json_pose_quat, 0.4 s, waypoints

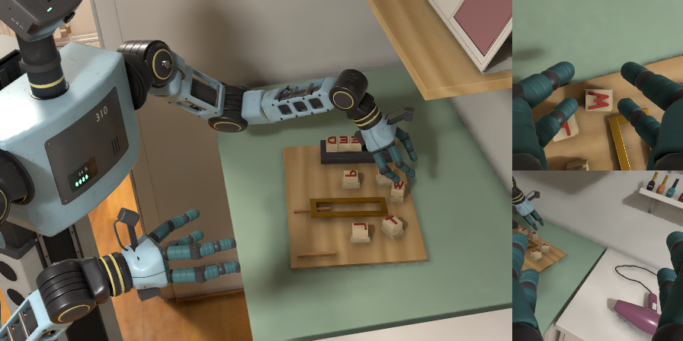R 465 -136 361, 53 85 -7, 83 -49 28, 112, tips 19 -66 131, 19 66 131, -19 66 131, -19 -66 131. L 544 471 93, 53 14 -84, 26 -96 0, 38, tips 19 27 131, 19 -27 131, -19 -27 131, -19 27 131. Base. Camera 996 -806 1141, -43 66 -61, 87 49 -8
{"right": {"position": [0.465, -0.136, 0.361], "rotation": [0.245, -0.583, -0.441, -0.637], "gripper": 0.112, "thumb": [0.019, -0.066, 0.131], "index": [0.019, 0.066, 0.131], "middle": [-0.019, 0.066, 0.131], "ring": [-0.019, -0.066, 0.131]}, "left": {"position": [0.544, 0.471, 0.093], "rotation": [0.035, -0.950, -0.128, -0.282], "gripper": 0.038, "thumb": [0.019, 0.027, 0.131], "index": [0.019, -0.027, 0.131], "middle": [-0.019, -0.027, 0.131], "ring": [-0.019, 0.027, 0.131]}, "base": [0.000, 0.000, 0.000]}

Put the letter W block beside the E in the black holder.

{"right": {"position": [0.466, -0.136, 0.361], "rotation": [0.244, -0.583, -0.442, -0.637]}, "left": {"position": [0.546, 0.470, 0.067], "rotation": [0.036, -0.950, -0.128, -0.282], "index": [0.019, -0.027, 0.132], "middle": [-0.019, -0.028, 0.131], "ring": [-0.019, 0.028, 0.131]}}
